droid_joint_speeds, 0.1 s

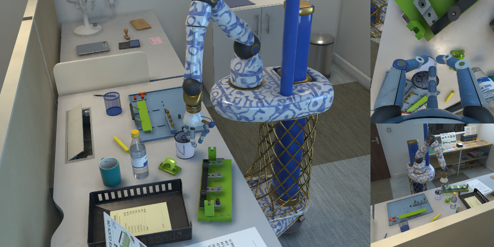R joints -24 35 14 128 -23 20 52, 348 209 116, 0 0 -100, 100 8 0, 20, tips 0 -18 147, 15 9 147, -15 9 147. Torso joints 593. Base. Camera 635 1588 1106, -15 -83 -54, -97 22 -6

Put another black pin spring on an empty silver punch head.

[0.60, -0.16, -0.15, 0.41, 0.03, -0.28, -0.27, 0.86, 0.000, 0.000, 0.000, 0.000, 0.000, 0.000, 0.000, 0.000, 0.000, 0.000, 0.000, 0.000, 0.00]
